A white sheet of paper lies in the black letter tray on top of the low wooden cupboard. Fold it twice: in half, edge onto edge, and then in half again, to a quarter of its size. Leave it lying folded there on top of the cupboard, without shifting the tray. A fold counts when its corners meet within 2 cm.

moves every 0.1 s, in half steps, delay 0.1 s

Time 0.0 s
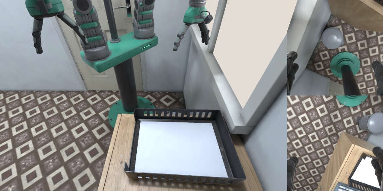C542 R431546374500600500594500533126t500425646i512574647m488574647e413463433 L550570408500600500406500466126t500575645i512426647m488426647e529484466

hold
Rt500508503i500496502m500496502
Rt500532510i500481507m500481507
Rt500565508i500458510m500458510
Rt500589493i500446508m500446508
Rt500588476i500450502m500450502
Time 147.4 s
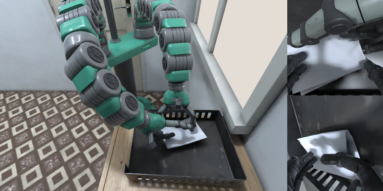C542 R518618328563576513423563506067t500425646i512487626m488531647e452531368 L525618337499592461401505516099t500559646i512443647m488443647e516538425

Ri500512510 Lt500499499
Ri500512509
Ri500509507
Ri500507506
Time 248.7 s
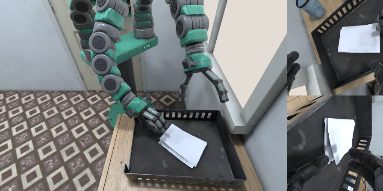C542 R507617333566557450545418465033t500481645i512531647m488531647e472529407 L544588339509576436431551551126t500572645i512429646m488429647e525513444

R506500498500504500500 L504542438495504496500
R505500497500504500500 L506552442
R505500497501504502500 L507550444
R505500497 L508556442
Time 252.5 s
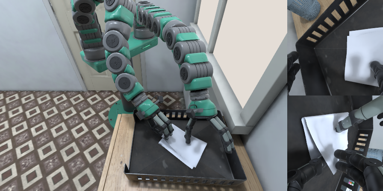C542 R514617327556558441541419458007t500481645i512505642m488505642e479528408 L546614315510574434434554551126t500572646i512429646m488429647e523554422

Ri500496499
hold
Rm500499500 Lt500501500
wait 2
Rt500507500
hold
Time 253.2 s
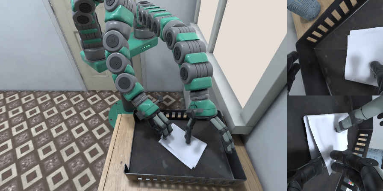C542 R514617327556558441541419458002t500481645i512499640m488500640e479528408 L546614315510574434434554551126t500572646i512429646m488429647e523554422

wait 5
Lt500501499
hold
hold
Rt500492500i500512506m500511506
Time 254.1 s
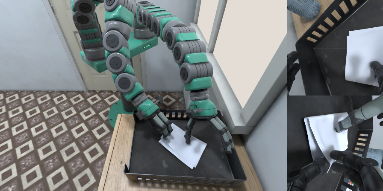C542 R515617327556558441541419458000t500487645i512499640m488500641e479528408 L546614315510574434434554551126t500572645i512429646m488429647e523554422

hold
Rm500510505
hold
Lt500501500
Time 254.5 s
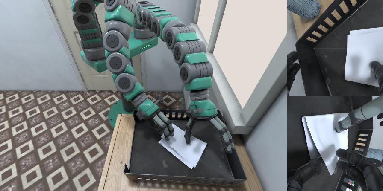C542 R514617327556558441541419458014t500479645i512511646m488510646e479528408 L546614315510574434434554551126t500572645i512429646m488429647e523554422

hold
hold
hold
hold
Rt500514499i500488494m500488494
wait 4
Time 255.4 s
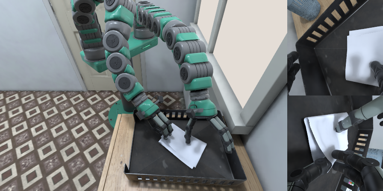C542 R515617327556558441541419458000t500490645i512502641m488502642e479528408 L546614315510574434434554551126t500572645i512429646m488429647e523554422

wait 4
Rt500511494i500491493m500490493
hold
hold
Ri500491493m500490493
hold
Rm500490492
hold
hold
Rm500490492
Rm500489492
hold
Rm500489491
Rt500493501i500506505m500506505
Rt500488502i500513507m500512507
Rt500489501
Ri500511505m500512506
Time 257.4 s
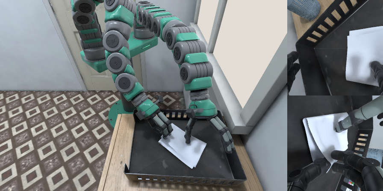C542 R514617327556558441541419458000t500487645i512504642m488503641e479528408 L546614315510574434434554551126t500572645i512429646m488429647e523554422

hold
Lt500500501
Rm500501500
hold
hold
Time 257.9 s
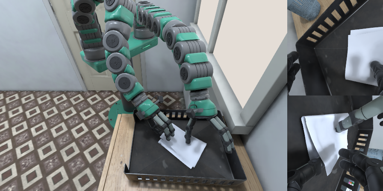C542 R515617327556558441541419458018t500480645i512514647m488514647e479528408 L546614315510574434434554551126t500572646i512429646m488429647e523554422

Lt500501499
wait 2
R505500504502498499500
R508500509502494499500
R509500511502492499500
R508500509500494500500
